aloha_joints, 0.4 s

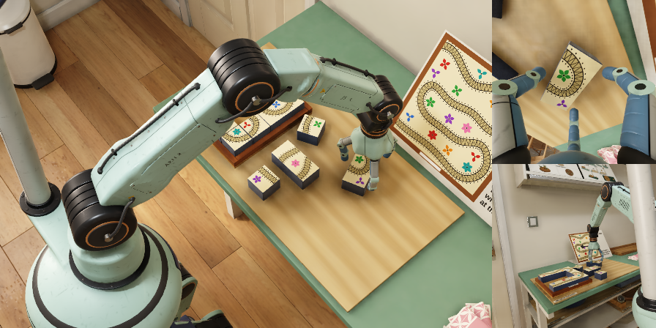R joints 16 43 82 3 47 48, 542 -160 58, 0 0 -100, 41 -91 0, 96, tips 0 -56 146, 49 28 147, -49 28 147. Torso joints 265. Base. Camera -105 -651 1345, 28 45 -85, 78 -62 -7
[0.276, 0.745, 1.433, 0.050, 0.825, 0.838, 0.68, 0.000, -0.056, 0.146, 0.049, 0.028, 0.147, -0.049, 0.028, 0.147, 0.265, 0.000, 0.000, 0.000]

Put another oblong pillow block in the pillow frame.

[0.276, 0.761, 1.435, 0.050, 0.804, 0.836, 0.68, 0.000, -0.056, 0.146, 0.049, 0.028, 0.147, -0.049, 0.028, 0.147, 0.265, 0.000, 0.000, 0.000]
